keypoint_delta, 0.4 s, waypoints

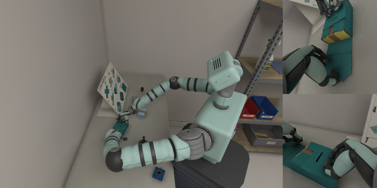R -122 925 807, -19 83 -53, -94 0 34, 0, tips 16 30 88, 16 49 89, 6 37 61. L -182 957 668, -7 100 -6, 42 -3 -91, 15, tips 15 -21 90, 14 -60 92, 5 -37 62. Base. Camera 958, 2 62 78, 100 -3 0

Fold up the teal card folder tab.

R500506500504500498496500501t499497502i499502502m500500500 L495475494514501506505500511t499501501i500500500m500500499 B500500500
